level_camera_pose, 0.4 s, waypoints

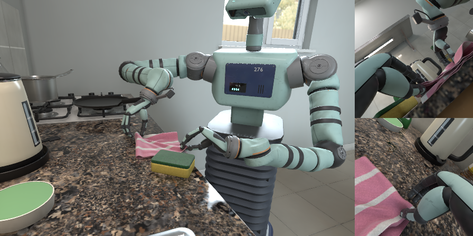R -128 239 637, 5 98 -19, -88 -5 -47, 22, tips 13 22 105, 18 57 105, 4 56 105. L 25 243 556, -89 46 3, 46 89 -2, 0, tips 14 -31 105, 20 -42 106, 5 -39 106. Camera 266, 1 28 96, 100 -2 0
R468560409505598481412495453022t500500500i500500500m500500500 L506561389411546503546589498000t500500500i500500500m500500500

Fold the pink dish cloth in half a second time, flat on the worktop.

R466553409505598481412495453025i500501500m500502500 L506560390411546503546589498003t498502500i498491501m498491501
